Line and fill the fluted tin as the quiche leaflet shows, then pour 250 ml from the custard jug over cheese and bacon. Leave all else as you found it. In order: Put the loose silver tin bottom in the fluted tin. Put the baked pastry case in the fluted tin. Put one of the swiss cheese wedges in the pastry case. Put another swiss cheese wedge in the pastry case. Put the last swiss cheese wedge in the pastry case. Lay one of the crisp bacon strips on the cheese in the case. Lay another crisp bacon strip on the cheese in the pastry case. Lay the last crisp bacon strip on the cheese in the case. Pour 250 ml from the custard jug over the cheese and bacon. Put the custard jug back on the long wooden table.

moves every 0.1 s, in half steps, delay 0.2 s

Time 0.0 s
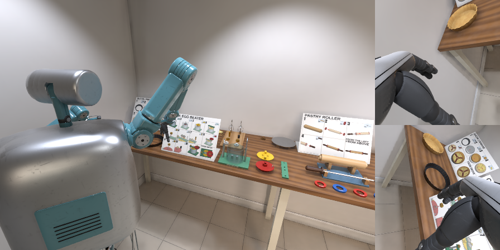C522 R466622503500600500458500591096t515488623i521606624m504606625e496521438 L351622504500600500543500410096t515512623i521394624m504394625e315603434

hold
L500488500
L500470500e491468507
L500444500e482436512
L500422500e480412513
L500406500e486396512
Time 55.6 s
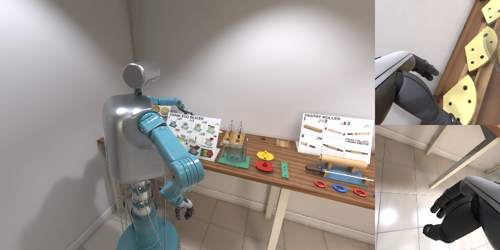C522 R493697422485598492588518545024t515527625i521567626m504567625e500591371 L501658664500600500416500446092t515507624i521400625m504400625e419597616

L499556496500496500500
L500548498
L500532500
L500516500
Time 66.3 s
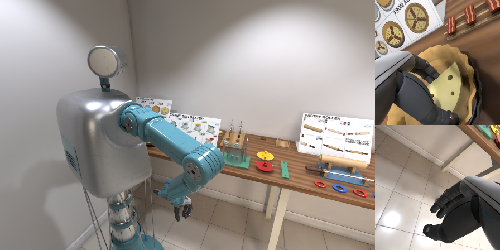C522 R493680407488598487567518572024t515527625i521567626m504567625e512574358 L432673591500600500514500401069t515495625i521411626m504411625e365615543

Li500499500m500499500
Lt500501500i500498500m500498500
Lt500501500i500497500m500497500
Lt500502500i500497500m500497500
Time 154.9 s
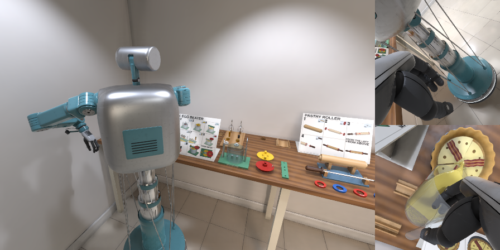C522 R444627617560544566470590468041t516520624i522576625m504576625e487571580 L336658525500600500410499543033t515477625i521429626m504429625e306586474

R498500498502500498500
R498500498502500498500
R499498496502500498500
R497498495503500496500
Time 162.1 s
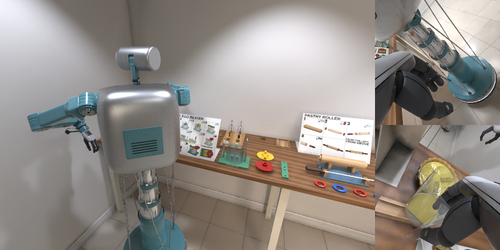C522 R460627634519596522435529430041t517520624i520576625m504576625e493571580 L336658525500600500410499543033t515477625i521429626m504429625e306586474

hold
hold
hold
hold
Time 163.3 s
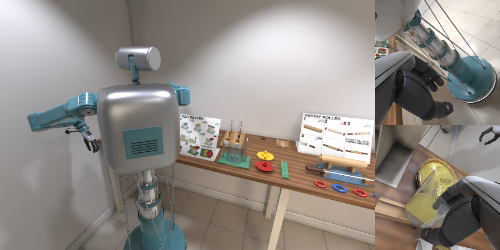C522 R460627634519596521435528429041t516520624i520576625m504576625e493571580 L336658525500600500410499543033t515477625i521429626m504429625e306586474

hold
hold
hold
hold
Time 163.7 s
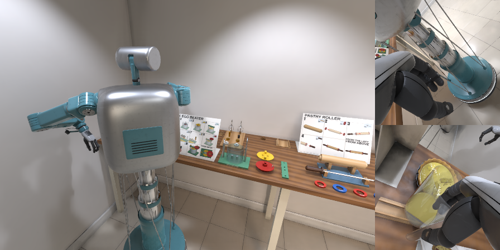C522 R460627634519596521435528429041t514520624i520576625m504576625e493571580 L336658525500600500410499543033t515477625i521429626m504429625e306586474

hold
hold
hold
hold
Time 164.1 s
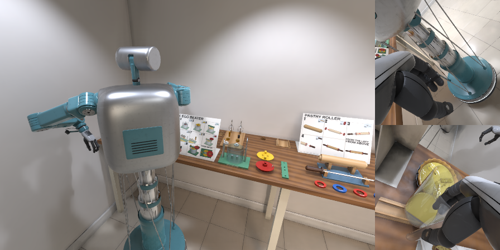C522 R460627634519596521435528429041t514520624i520576625m504576625e493571580 L336658525500600500410499543033t515477625i521429626m504429625e306586474

hold
hold
hold
R495494495507500493500
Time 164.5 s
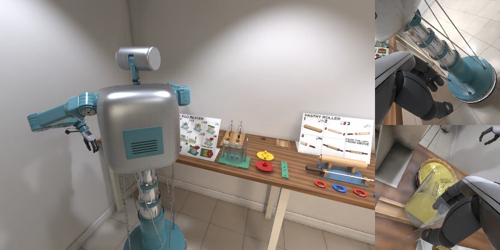C522 R460627634519596521435528429041t514520624i520576625m504576625e493571580 L336658525500600500410499543033t515477625i521429626m504429625e306586474

R488490488516500486500
R483488477523500481500
R478488472526500476500
R474492470528500474500e516488500
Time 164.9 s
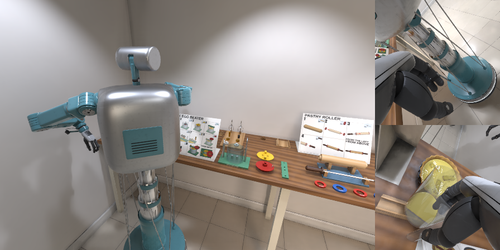C522 R459625632525592529437539432041t514520624i520576625m504576625e497571580 L336658525500600500410500543033t515477625i521429626m504429625e306586474

R470498467528500474500e504488501
R471504465528500474500e490492502
R467508465528500474500
R465510464528500474500
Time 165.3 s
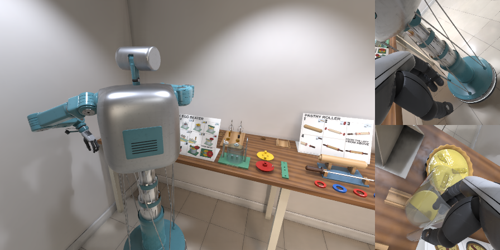C522 R454624626542577548448564443041t514520624i520576625m504576625e501569579 L336658525500600500410500543033t515477625i521429626m504429625e306586474

R465512462528500474500
R467510465528500474500
R469508465528500474500t504537487i501474493
R468504467526500474500
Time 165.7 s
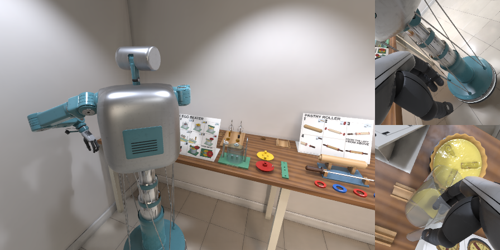C522 R447626619556555562462583460041t514520624i520576625m504576625e494569580 L336658525500600500410499543033t515477625i521429626m504429625e306586474

R472502470524500477500
R477500476519500483500
R484500484514500488500
R493500491507500493500
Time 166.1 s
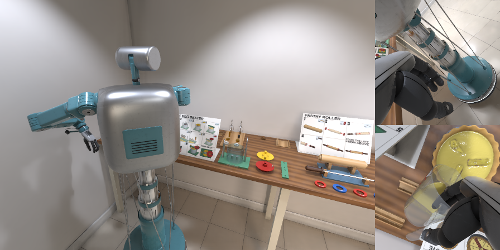C522 R441626613563532571478595477041t514520624i522576625m504577625e483571579 L336658525500600500410499543033t515477625i521429626m504429625e306586474

R500500498
R507498507493500505500
R516498516486500512500
R524496526481500519500t505537487
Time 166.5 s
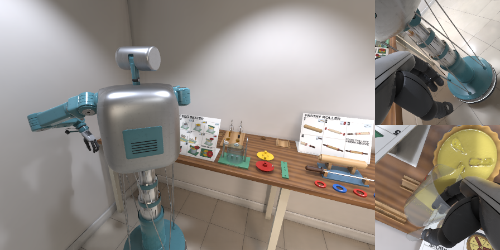C522 R440626612564527572482596480041t514520624i522576625m504577625e478571578 L336658525500600500410499543033t515477625i521429626m504429625e306586474

R530496531476500523500
R530492533474500524500
R530490533472500526500
R530488533472500526500
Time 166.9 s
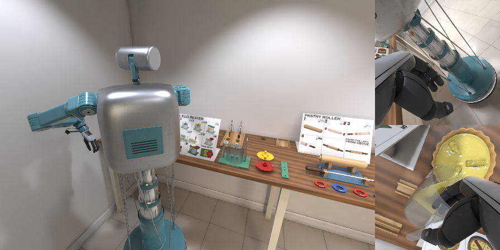C522 R445626617559546566469589466041t515520624i522576625m504577625e488570580 L336658525500600500410499543033t515477625i521429626m504429625e306586474

R532486533474500526500
R532488533474500526500
R532490533472500524500
R530494531472500524500
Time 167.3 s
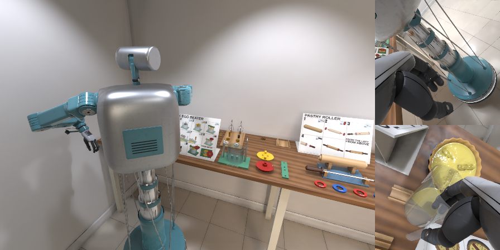C522 R451624624548570554453572449041t515520624i522576625m504576625e498569580 L336658525500600500410499543033t515477625i521429626m504429625e306586474

R528496530474500526500
R526500528474500526500
R524504526474500524500t505537487
R519508521477500521500
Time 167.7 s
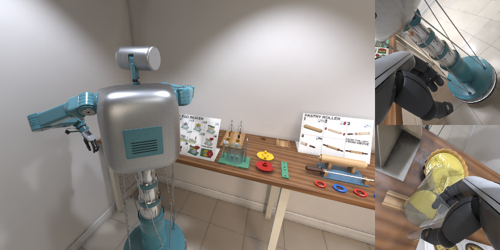C522 R456624629535585539442553438041t515520624i522576625m504576625e501570579 L336658525500600500410499543033t515477625i521429626m504429625e306586474

R512508514484500516500
R507504507491500509500
hold
hold
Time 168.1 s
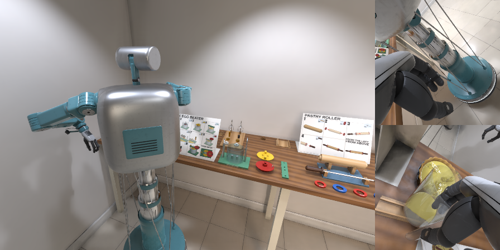C522 R460626633520595523435531430041t516520624i522576625m504576625e496571580 L336658525500600500410499543033t515477625i521429626m504429625e306586474

hold
hold
hold
R519502495497510504500
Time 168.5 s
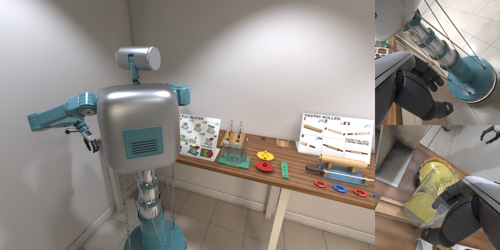C522 R460626634520595523435530430041t516520624i522576625m504576625e494570580 L336658525500600500410499543033t515477625i521429626m504429625e306586474

R542506490495522505500
R563512487493534507500
R569512484493538509500e590512481
R573512483493540509500
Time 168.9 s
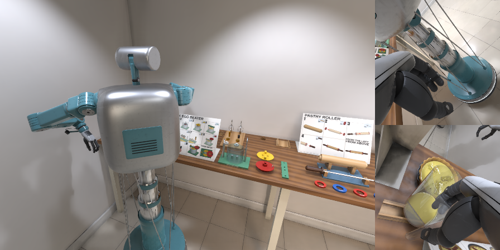C522 R466627632520596519428527437041t516520624i522576625m504576625e500572579 L336658525500600500410500543033t515477625i521429626m504429625e306586474

R573512483495540509500
R573512485495540509500
R575514485495540509500
R575514483496540512500
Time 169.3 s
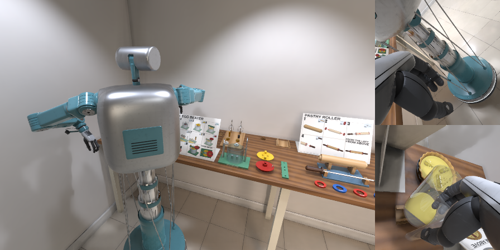C522 R482630628518598509411520460041t516520624i522576625m504576625e519575574 L336658525500600500410500543033t515477625i521429626m504429625e306586474

R575512483498540512500
R575512483499540510500
R573512483499540510500
R573514483498540512500e558490448
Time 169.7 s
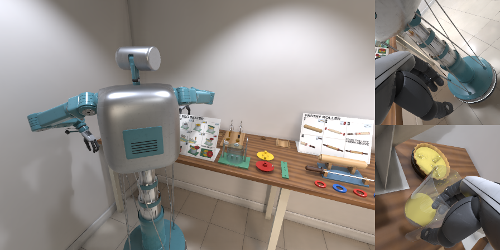C522 R498634625513599502402513488041t516520624i522576625m504576625e536577565 L336658525500600500410500543033t515477625i521429626m504429625e306586474

R575512483500540512500
R576512481501540510500
R573512483502538510500
R559510486503532508500
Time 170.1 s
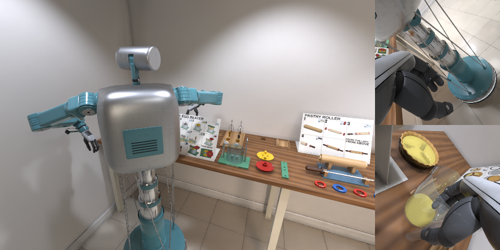C522 R513637621505600499402505518041t516520624i522576625m504576625e548576554 L336658525500600500410499543033t515477625i521429626m504429625e306586474

R544508488501524506500
R523502493501512504500
hold
hold
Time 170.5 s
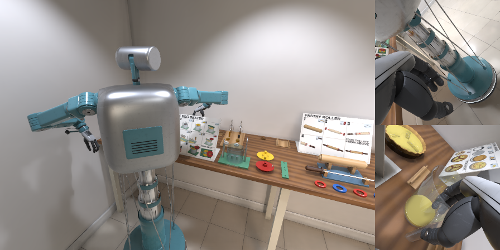C522 R524639619500600499407501538041t516520624i522576625m504576625e556573545 L336658525500600500410499543033t515477625i521429626m504429625e306586474

hold
hold
hold
R500516500503500505500
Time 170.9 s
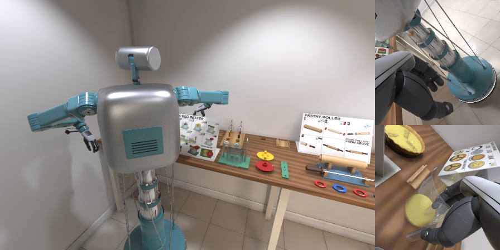C522 R525639618500600500408500539041t516520624i522576625m504576625e556573544 L336658525500600500410499543033t515477625i521429626m504429625e306586474

R502532498505500509500
R502538498505500509500
R502536498505500507500
R502528500503500505500
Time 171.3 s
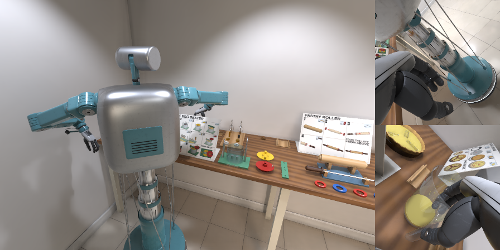C522 R525643618496600502408496539041t516520624i522576625m504576625e556574544 L336658525500600500410499543033t515477625i521429626m504429625e306586474

R500520498
hold
R500502500
hold
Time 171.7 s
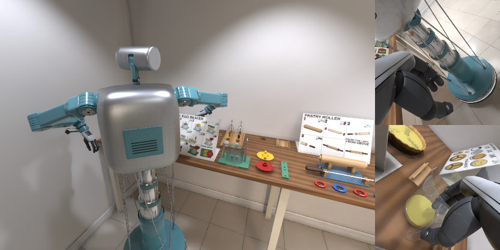C522 R525649618494600503408493539041t516520624i522576626m504576625e555577545 L336658525500600500410499543033t515477625i521429626m504429625e306586474

hold
hold
Rt503525493i499483496m500490497
Rt501506499i500496499m500498499
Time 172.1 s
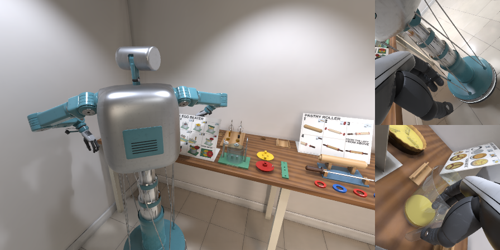C522 R525649618494600503408493539041t516520624i522576625m504576625e555577545 L336658525500600500410499543033t515477625i521429626m504429625e306586474

Rt500499500i500501500m500501500
Rt500499500i500502500m500502500
Rt500499500i500502500m500502500
Rt500499500i500502500m500502500
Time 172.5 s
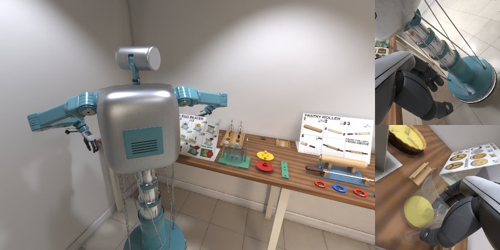C522 R525649618494600503408493539045t516517624i522577625m504578625e555577545 L336658525500600500410499543033t515477625i521429626m504429625e306586474

Rt500492500i500506500m500506500
R500502500t499493500i500504500m500504500
Rt499494500i499502500m500502500
Rt499500500m500499500
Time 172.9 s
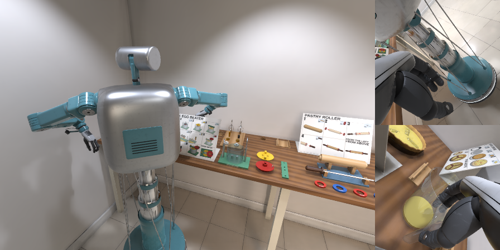C522 R525649618494600503408493539053t516513625i522581626m504582625e555577545 L336658525500600500410499543033t515477625i521429626m504429625e306586474

hold
Rt500503500i500499500
R500494500
R500476500
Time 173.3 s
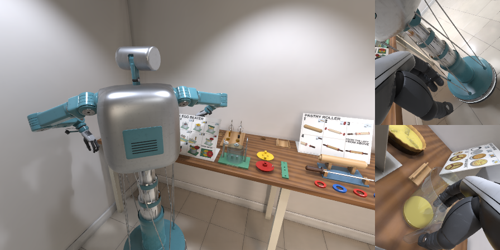C522 R525649618494600503408493539056t515511624i521582626m504582625e555577545 L336658525500600500410499543033t515477625i521429626m504429625e306586474

R502456498
R503440494
R504430484
R509424467
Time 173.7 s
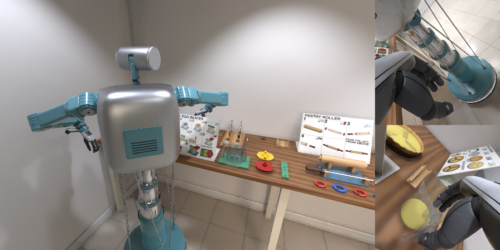C522 R526643618494600503408493539054t515512625i521581626m504582625e556575544 L336658525500600500410499543033t515477625i521429626m504429625e306586474

R514424449
R519428438
R517436440
R513454455
